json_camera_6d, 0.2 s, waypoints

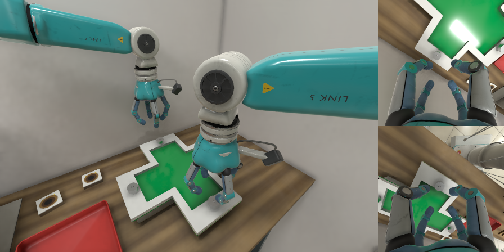R 47 121 324, 0 85 52, -93 19 -32, 53, tips 0 -37 123, 29 0 122, 0 29 122, -29 0 122. L -115 -22 498, 0 85 52, 46 46 -76, 50, tips 0 35 123, 29 0 122, 0 -29 122, -29 0 122. Base. Head 22 31. Camera 395, 0 -85 -52
{"right": {"position": [0.047, 0.121, 0.324], "rotation": [0.367, 0.489, -0.791, -0.930, 0.189, -0.315], "gripper": 0.053, "thumb": [0.000, -0.037, 0.123], "index": [0.029, 0.000, 0.122], "middle": [0.000, 0.029, 0.122], "ring": [-0.029, 0.000, 0.122]}, "left": {"position": [-0.115, -0.022, 0.498], "rotation": [0.888, -0.239, 0.392, 0.459, 0.462, -0.758], "gripper": 0.050, "thumb": [0.000, 0.035, 0.123], "index": [0.029, 0.000, 0.122], "middle": [0.000, -0.029, 0.122], "ring": [-0.029, 0.000, 0.122]}, "base": [0.000, 0.000, 0.000], "head": [0.376, 0.548]}

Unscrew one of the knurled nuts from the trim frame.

{"right": {"position": [0.048, 0.120, 0.324], "rotation": [0.367, 0.483, -0.795, -0.930, 0.186, -0.316], "gripper": 0.055, "thumb": [0.000, -0.034, 0.123], "index": [0.034, 0.000, 0.123], "middle": [0.000, 0.034, 0.123], "ring": [-0.034, 0.000, 0.123]}, "left": {"position": [-0.113, -0.002, 0.519], "rotation": [0.919, -0.208, 0.334, 0.393, 0.484, -0.782], "gripper": 0.056, "thumb": [0.000, 0.035, 0.123], "index": [0.035, 0.000, 0.123], "middle": [0.000, -0.035, 0.123], "ring": [-0.035, 0.000, 0.123]}, "base": [0.000, 0.000, 0.000], "head": [0.376, 0.548]}
